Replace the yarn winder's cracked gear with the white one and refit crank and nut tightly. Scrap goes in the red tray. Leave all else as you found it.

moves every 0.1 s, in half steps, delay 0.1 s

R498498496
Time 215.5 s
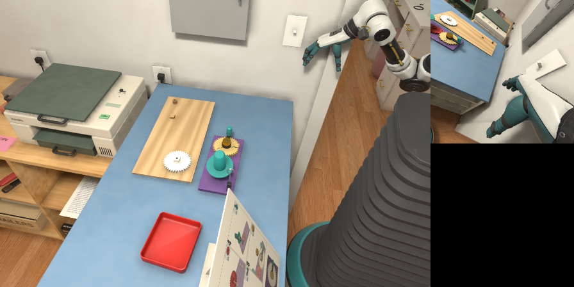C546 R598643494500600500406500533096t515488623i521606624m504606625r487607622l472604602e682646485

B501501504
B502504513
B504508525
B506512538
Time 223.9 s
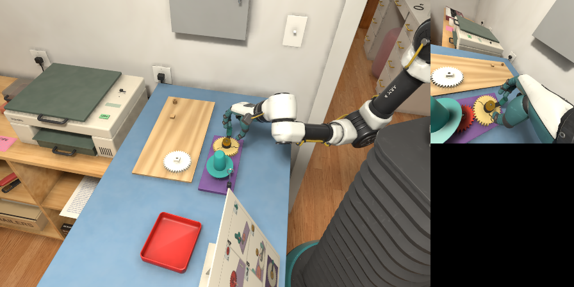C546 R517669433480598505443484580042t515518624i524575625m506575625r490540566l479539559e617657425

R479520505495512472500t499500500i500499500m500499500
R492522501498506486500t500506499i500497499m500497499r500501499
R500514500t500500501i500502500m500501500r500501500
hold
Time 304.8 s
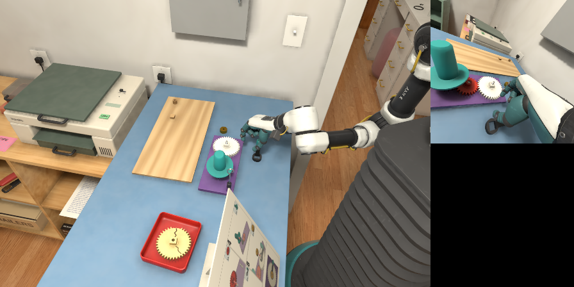C546 R533679429477597504426480564022t515521624i515573626m506544574r490540566l479539559e638657428

R520498490505452476500
R520496490502454477500
R517498490499458480500
R513498492499468484500
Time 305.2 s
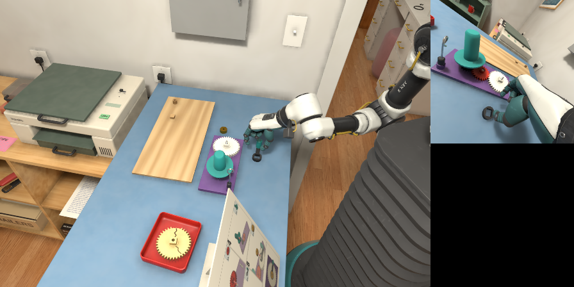C546 R537679427492600502407492535022t515521624i515573626m506544574r490540566l479539559e638654441

R509498494500480490500
R503496495499490494500
hold
hold
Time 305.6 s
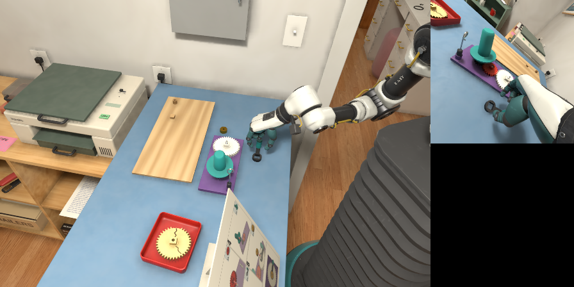C546 R540679426500600501402500519022t515521624i515573626m506544574r490540566l479539559e637650450

hold
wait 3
R497498498
hold
hold
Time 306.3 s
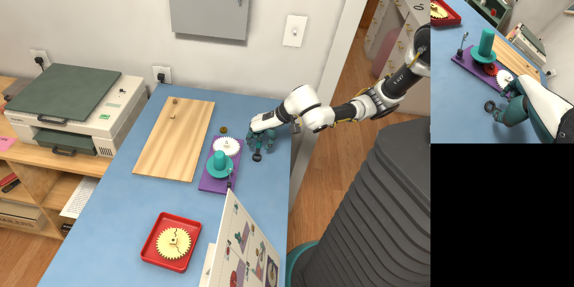C546 R540679426500600500402500519022t515521624i515573626m506544574r490540566l479539559e636650450

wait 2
Rt500497501i500505501m500500505
Rt499486502i501516502m499503521
Rt500475500i504525500m498525542
Rt500472498i507526498m499549545
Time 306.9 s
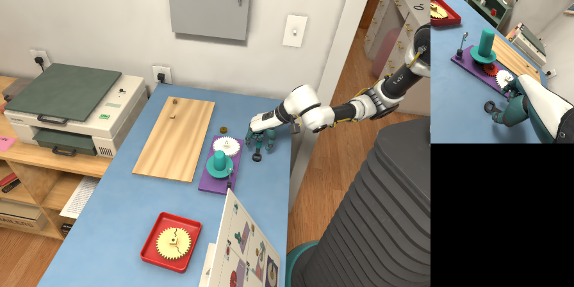C546 R539679426500600500402500519035t515513626i516583628m506544588r490540566l479539559e636650450

Rt500479497i507518497m501557529
Rm502538509
Rt500496499m502520500
hold
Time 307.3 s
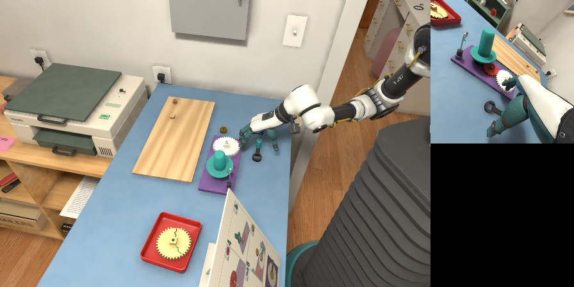C546 R539679426500600500402500519096t515489623i523605625m506601626r490540566l479539559e636650450

R500500497t500505501i500494500m500494499
R501504496t500512502i500488501m500489500
R501506496t500513501i500488500m500489500
R500508497t500512500i500489500m500488500
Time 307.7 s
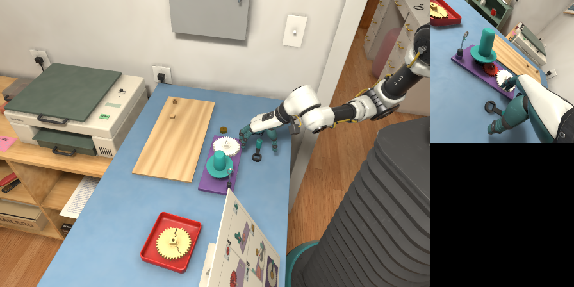C546 R540680426500600500402500519085t515496625i523595626m506597625r490540566l479539559e636650450

R500508497t500510500i500489500m500488500
R501510498t500511500i500488500m500488500
R502510497t500512500i500489500m500488500
R501510496t500510500i500495500m500495500
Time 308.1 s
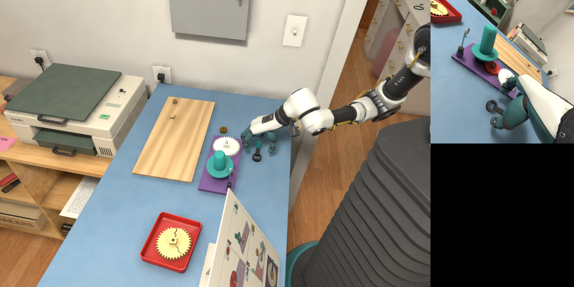C546 R540682426500600500402500519057t515510625i523581626m506583625r490540566l479539559e637650448

R500510497t500502500i500496500m500495500
R500512497t500502500
R500516497
R501520496t501508499i500495499m500496499r500500498l500500499
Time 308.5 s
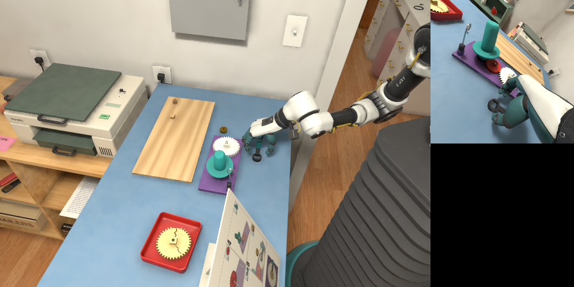C546 R540685426500600500402500519046t515516625i523576626m506576625r490540566l479539559e638651447

R501524496t500503500i500498500m500498500r500499500l500499500
R501526498t500501500i500501500m500501500r500500501l500500501
R500526500t500498500m500502500r500500501l500500501
R500516497t500498500
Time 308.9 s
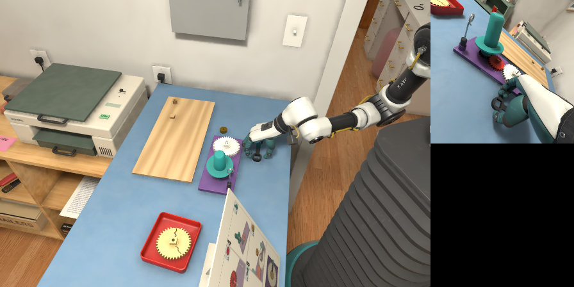C546 R540689426500600500402500519039t515520624i523574625m506574625r490540566l479539559e640652445

R500506497
hold
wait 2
Rt500512500i500488500m500489500
hold
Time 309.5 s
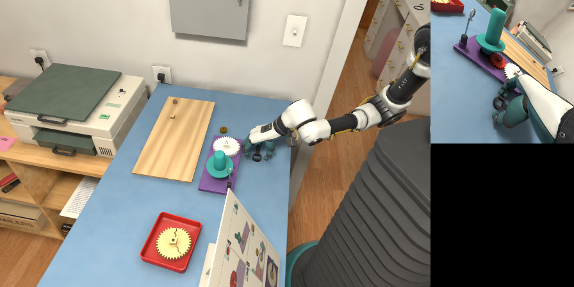C546 R540691426500600500402500519042t515518624i523576625m506576625r490540566l478539560e640652444

R497492498t500512500i500488500m500488500
R493478500t500505498i500499499m500499499
R478460504t501511497i499497498m500498498r500500497l501500497
R459446510t501516495i499495498m499496497
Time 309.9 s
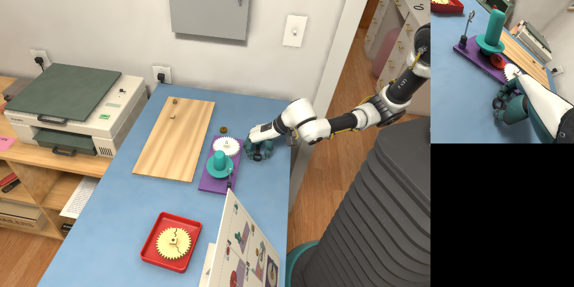C546 R540690426500600500402500519028t515524625i524566626m507567626r490540566l478539560e640652445

R437442516t501514497r500500497
R421450522i499492498m500493498r500500497l501500497
R418464522
R421476522m500493498r500500497
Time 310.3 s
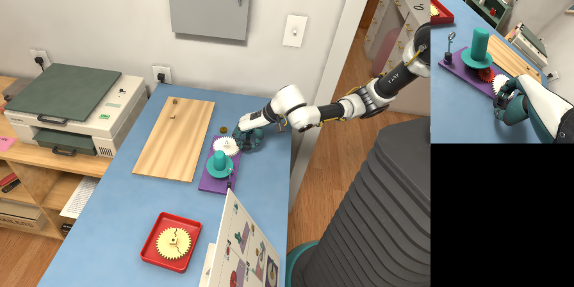C546 R531681429500600500402500519026t515527624i524568625m506568625r490540563l479539557e626649451

R436486518r500500497l500500498
R454492514500498503500
R474496506
R489496502r500501498l500501498
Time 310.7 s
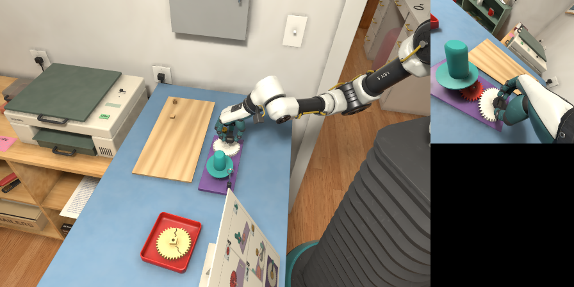C546 R515677434500600500402500519026t515526624i524567625m506568625r490540559l479539553e614647451

R498496499500500500500
hold
Ri499493499r500501499l500501499
hold
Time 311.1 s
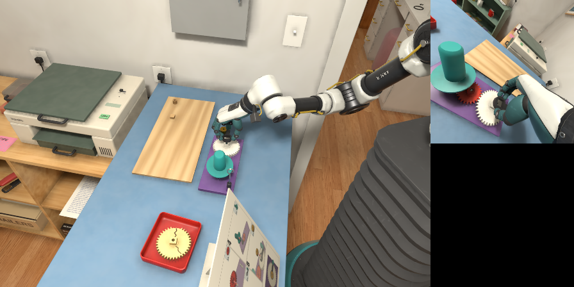C546 R513677434500600500402500518026t515526624i524567625m506568625r490541557l479540552e613647451

hold
Rt502514496i499493498r499501499l500501500
hold
hold
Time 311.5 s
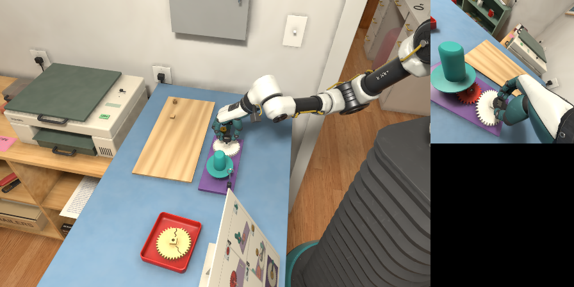C546 R513677434500600500402500518026t515526624i524567626m506568625r490542556l478541551e613647451

hold
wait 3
R502506497
R503516495
R502520497
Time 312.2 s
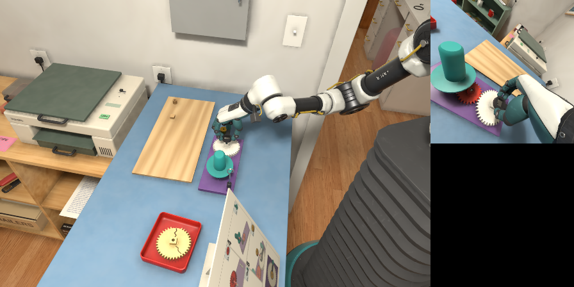C546 R513677434500600500402500518026t515526624i524567625m506568625r490542556l478542551e613647451

R500520497
R500518497
R501514498
R501514498
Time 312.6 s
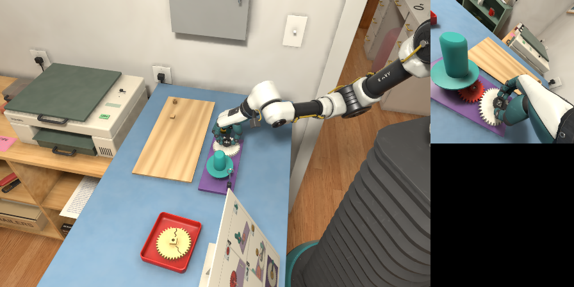C546 R513682434500600500402500518026t515526624i524567625m506568625r490542556l478542551e614649449

R503518500
R503516500
hold
hold
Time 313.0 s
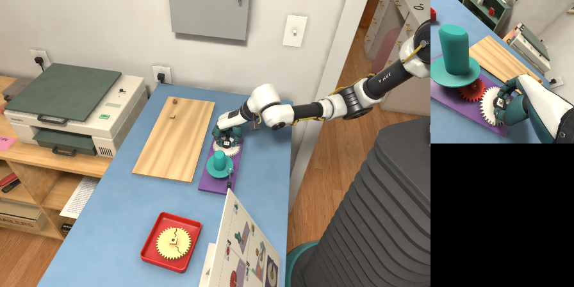C546 R514685434500600500402500518026t515527624i524568625m506568625r490542556l478542551e615649448

hold
Rt500506499i500496499m500496499
R501496496t500499500i500499500m500499500
R501494496t500498500i500502500m500502500
R501490498t500496500i500504500m500504500
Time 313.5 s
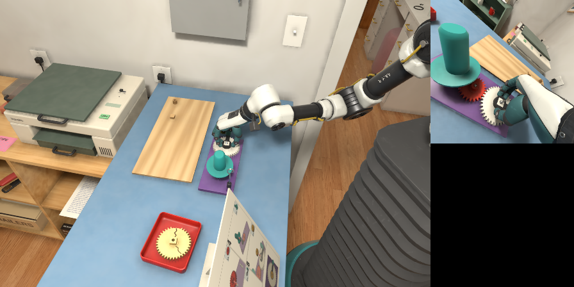C546 R514685434500600500402500518027t515526624i524568625m506569626r490542556l478542551e615649448

R500474497500498500500t500493500i500507500m500507499r500499502l500499501
R493456503500494500500r501497503l500500503
R471450514499476502500m500503500r500499506l500499504
R450456528499458502500r500499504l501497504
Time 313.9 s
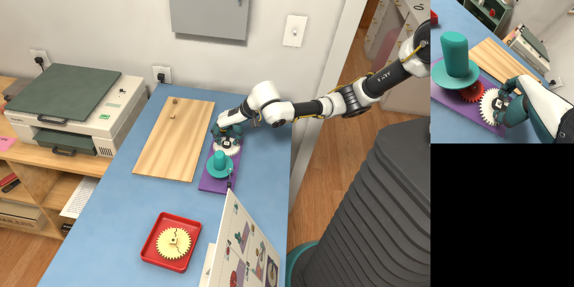C546 R513680434500600500401500517040t515520624i524575625m506575625r490541558l478541552e614648450

R445464539499446502500r500500503l501498505
R453474545499442502500r500500502
R471484548499442502500r500500502
R487492550499442502500r500500502l500500502
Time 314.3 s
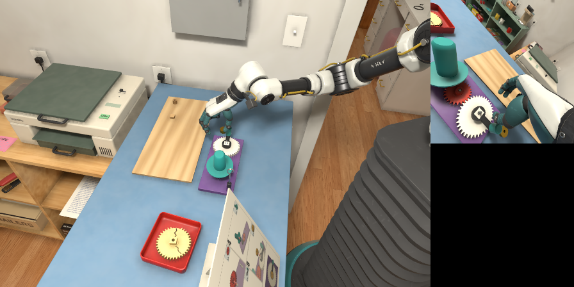C546 R503674441500600499401500483042t515518624i524576625m506576625r490540563l479539558e605635464

R503504551499442504500r500500502
R516516553499442504500r500500502
R533528553498446503500
R542534547499450502500
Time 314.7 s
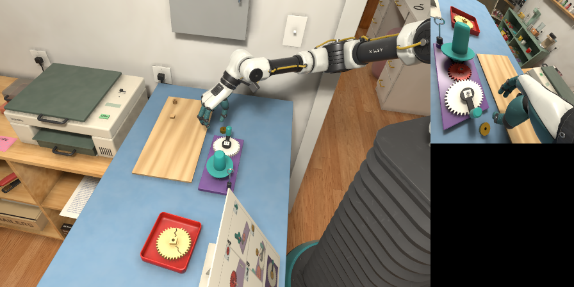C546 R503675451498600499416498446043t515518624i524576625m506576625r490540565l478539560e602622475

R541530536499460502500
R531524522499472502500
R519512508499484502500
R509502501
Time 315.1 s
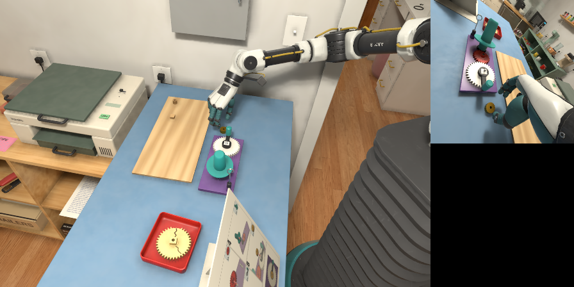C546 R509681459498600497433497426043t515518624i524576625m506576625r490540566l478539560e603616479

hold
hold
hold
R504518498501500498500t500502500i500498500m500499500
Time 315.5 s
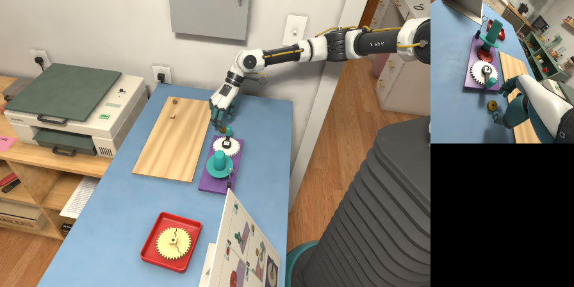C546 R511682460497600497437496423043t515518624i524576625m506576625r490540566l478539560e603616479

R505536496t500507499i500496499m500497499r500500499l501500498
R506542495t500502500i500498500m500499500r500501500l501500500
R502534497t500507499i499496499m500496499r500501499l500500499
R501518498t500500501i499500500m500499500r500500501l500500501
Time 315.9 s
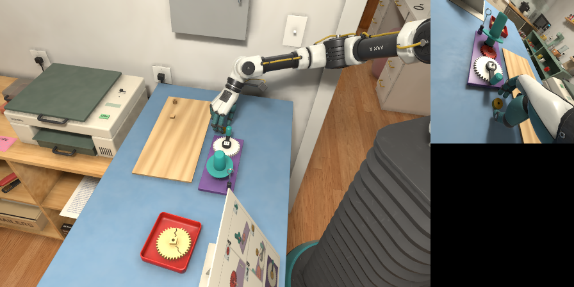C546 R512689460498600497437497423036t515522624i524573625m506574625r490540565l479539559e603621476

R501506498t501506499i500497499m500497499r500500499l500500499
Rt500496501i501502501m500501501r500500501l500500501
hold
Rr500500501
Rt500495501
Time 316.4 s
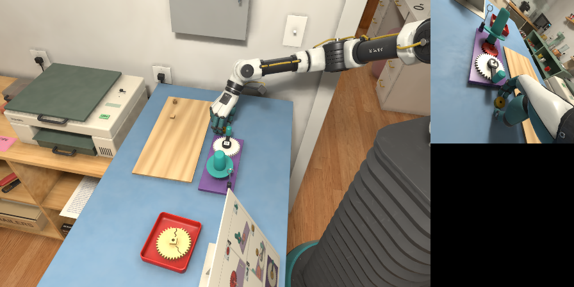C546 R511691460498600497437497423034t515524624i524573625m506572625r490540566l478539560e602623474

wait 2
Rt500496500
R503496500
R501494498
R501492498
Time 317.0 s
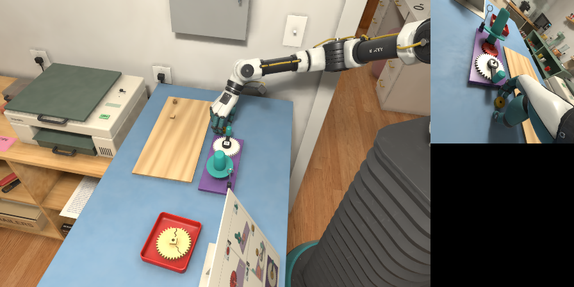C546 R512691460498600497437497423039t515519624i524573626m506573625r490540566l478539560e602623474

R501480496t500501500
R502468497500502500500t500502500
R500462497502512501500
R500464497502524501500
